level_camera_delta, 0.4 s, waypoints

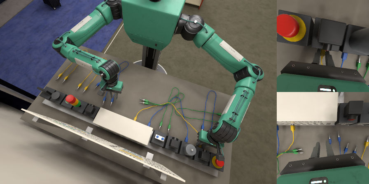R -133 682 270, -4 97 -25, -98 1 19, 21. L 363 760 11, -10 96 -24, -93 0 37, 18. Base. Camera 819, 2 91 40, 100 -2 0

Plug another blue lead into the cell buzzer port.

R455519519500500500500 L500500500498500501511 B500500500
